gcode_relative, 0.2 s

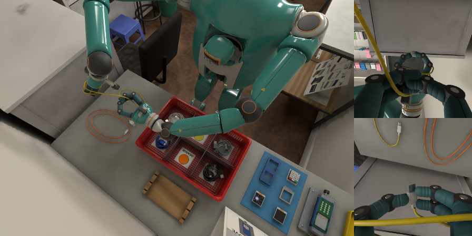R 512 -371 1010, 0 -55 -83, 97 21 -14, 9, tips 0 -15 128, 12 11 131, -12 11 131. L 509 -242 1010, 0 -99 14, 100 0 1, 0, tips 0 -1 125, 12 4 128, -12 4 128. Base. Camera 707 174 1620, -37 -26 -89, -56 83 -1

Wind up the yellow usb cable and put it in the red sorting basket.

T1 G91 G1 X57.8 Y14.4 Z2.8 A3.6 B-13.7 C3.7 S0.0
T2 G91 G1 X0.0 Y0.0 Z0.0 A0.0 B0.0 C0.0 S0.5
